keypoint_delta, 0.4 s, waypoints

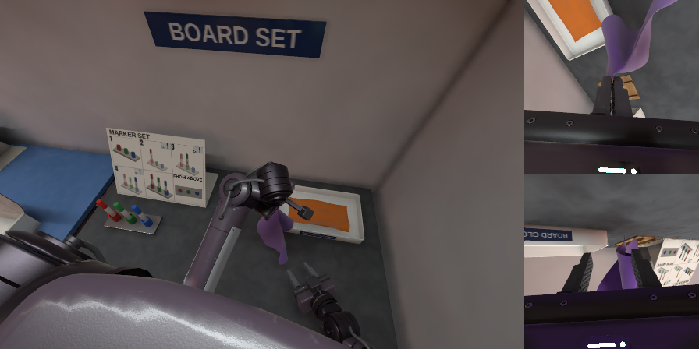R 117 751 199, -34 54 77, -92 -2 -39, 50. L 35 563 331, 5 95 31, -65 27 -71, 2. Base. Camera 1650, 0 78 62, 100 0 0

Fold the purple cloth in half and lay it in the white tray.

R498497511449468507463471482 L468484492504497512501499503 B500500500
